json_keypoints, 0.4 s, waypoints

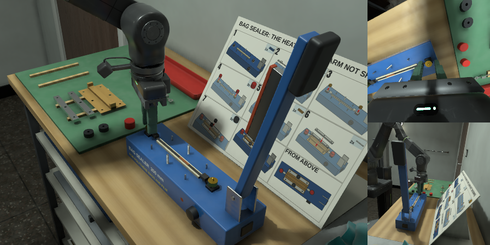R 161 525 83, 0 -1 -100, -98 21 0, 29. Base. Camera 816 198 571, -70 45 -55, 53 85 1
{"arm": {"points": [161.0, 525.6, 203.3, 185.3, 519.8, 83.4, 137.0, 530.1, 83.3]}, "base": [0.0, 0.0, 0.000]}

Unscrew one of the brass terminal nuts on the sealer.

{"arm": {"points": [161.0, 525.8, 203.8, 173.5, 503.7, 83.9, 149.0, 546.6, 83.7]}, "base": [0.7, 0.9, 0.000]}
